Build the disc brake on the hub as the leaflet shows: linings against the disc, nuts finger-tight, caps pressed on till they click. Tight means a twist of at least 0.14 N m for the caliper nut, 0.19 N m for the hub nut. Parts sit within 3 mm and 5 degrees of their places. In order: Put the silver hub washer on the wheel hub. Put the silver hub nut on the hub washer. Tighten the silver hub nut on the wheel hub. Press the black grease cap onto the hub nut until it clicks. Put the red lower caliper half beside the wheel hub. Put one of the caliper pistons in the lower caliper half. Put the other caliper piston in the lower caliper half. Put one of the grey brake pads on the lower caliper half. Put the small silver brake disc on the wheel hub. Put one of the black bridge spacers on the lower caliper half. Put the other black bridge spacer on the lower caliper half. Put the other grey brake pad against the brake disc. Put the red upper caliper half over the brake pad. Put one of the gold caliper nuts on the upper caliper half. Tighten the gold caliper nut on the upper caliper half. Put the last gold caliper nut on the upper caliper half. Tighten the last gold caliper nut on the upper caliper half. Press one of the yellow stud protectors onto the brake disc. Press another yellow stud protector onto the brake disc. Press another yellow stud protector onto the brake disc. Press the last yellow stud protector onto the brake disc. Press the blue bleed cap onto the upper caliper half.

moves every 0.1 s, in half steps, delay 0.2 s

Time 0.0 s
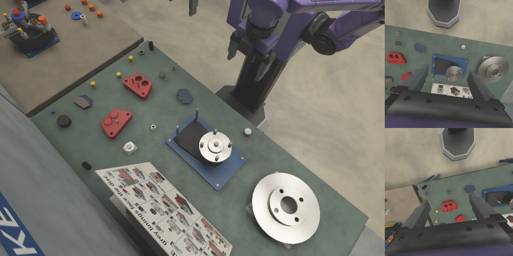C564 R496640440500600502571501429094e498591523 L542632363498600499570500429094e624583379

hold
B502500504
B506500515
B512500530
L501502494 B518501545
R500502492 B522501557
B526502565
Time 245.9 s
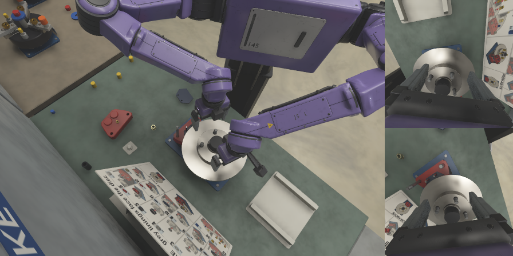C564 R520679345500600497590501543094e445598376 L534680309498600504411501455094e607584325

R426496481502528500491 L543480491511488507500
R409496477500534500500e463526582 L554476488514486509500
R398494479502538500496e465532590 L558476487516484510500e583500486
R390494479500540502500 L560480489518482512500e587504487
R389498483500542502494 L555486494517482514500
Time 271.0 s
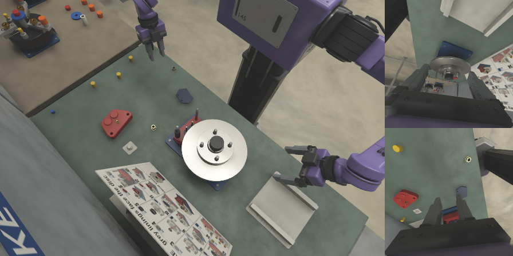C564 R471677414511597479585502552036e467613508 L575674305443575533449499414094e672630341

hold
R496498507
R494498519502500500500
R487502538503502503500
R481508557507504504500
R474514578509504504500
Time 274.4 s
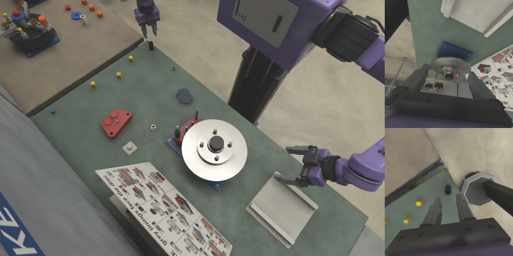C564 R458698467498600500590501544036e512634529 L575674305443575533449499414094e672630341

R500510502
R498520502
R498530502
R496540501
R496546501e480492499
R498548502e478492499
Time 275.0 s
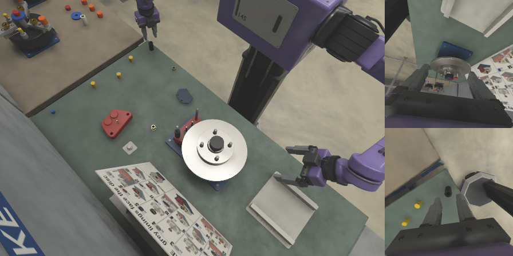C564 R457703467498600500590501544036e512635529 L575674305443575533449499414094e672630341

R498546502e482496498
R500542502e491504496
R498538500e493508494
R500532500e495508495
R500526500e497508495
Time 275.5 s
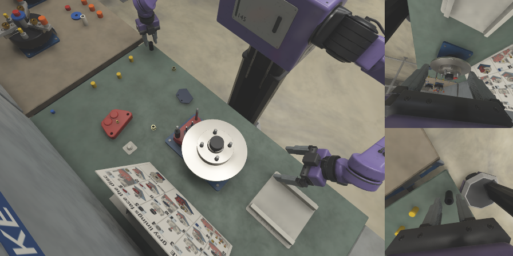C564 R457713467499600500590501544036e508635528 L575674306443575533449499414094e672630341

R502518500500502500500e498506498
R502510502e500504498
hold
R500502500500500500500
hold
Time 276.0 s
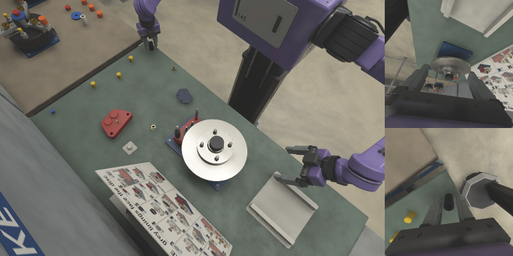C564 R457716467498600501590501543036e508636528 L575674305443575533449499414094e672630341

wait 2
R500500500500500500494
hold
R500500500500500500494
hold
R500500500500500500494
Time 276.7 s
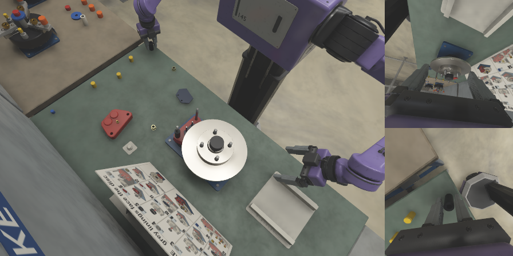C564 R457716467498600501590501543024e508636528 L575674305443575533449499414094e672630341

hold
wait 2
R500494500500500500494
R500488500
R500478500
R500468498
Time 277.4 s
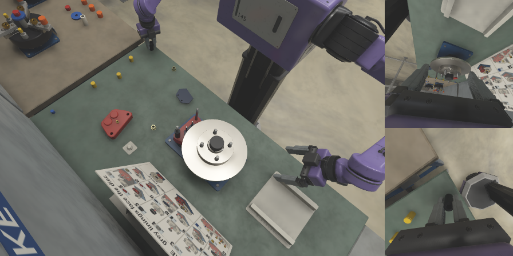C564 R457716467498600501590501543022e508636528 L575674305443575533449499414094e672630341

R500456490e498490502
R499446477e486490499
R498440456e464488494
R498438436e439484488
R500436420e419478479
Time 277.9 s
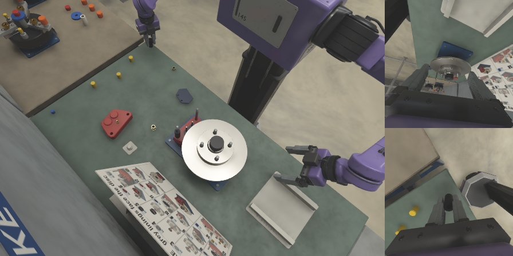C564 R457708465498600501590501543022e506633528 L576674306443575533449499414094e672630341

R502436412e406472472
R509440408e400466463
R516446403
R527454401
R533460401
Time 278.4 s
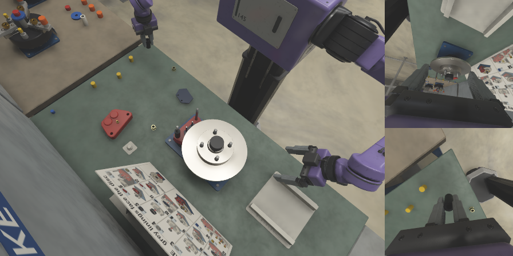C564 R457695448498600501590501543022e487627522 L575674306443575533449499414094e672631341

R540462398
R544464397
R547464396
R549464396
R549462396
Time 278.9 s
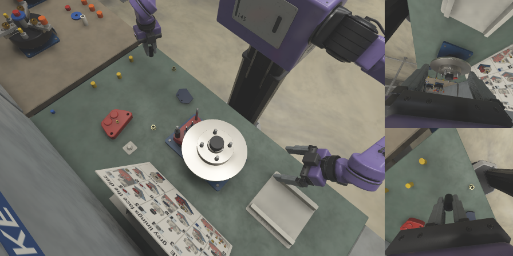C564 R464687427498600501590501543022e464612505 L575674306443575533449499414094e672631341

R548462398
R550466401
R553472405
R558480409
R563488412
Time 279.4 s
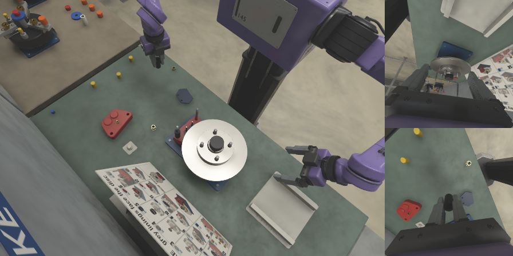C564 R474679406498600502590501543022e454594477 L575674305443575533449499414094e672631341

R568492417e502472384
R571494422e507480389
R571496422e514486393
R571498422e520490394
R569498422e526492397
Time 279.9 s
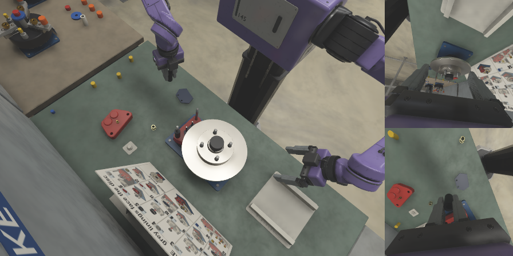C564 R487677388498600502590501543022e454587453 L575674305443575533449499414094e672630341

R569498422e531496400
R569498422e536498406
R568498425e539502410
R560500434e538504423
R550502444e533506438
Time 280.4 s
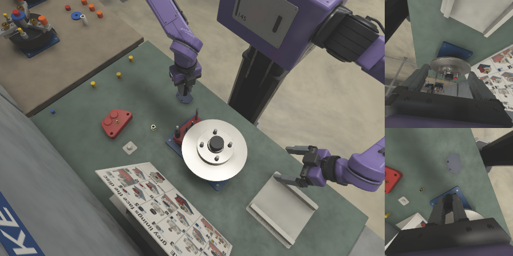C564 R502677372498600502590501543022e461586431 L575674305443575533449499414094e672630341

R534506459
R521508472
R512506484
R506504491
R503502497
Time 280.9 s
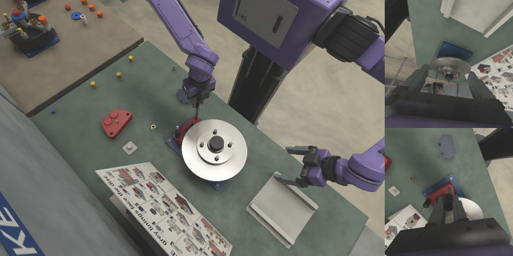C564 R510678363498600501590501543022e466587422 L576674305443575533449499414094e672630341

hold
hold
R500502500
hold
R500504500
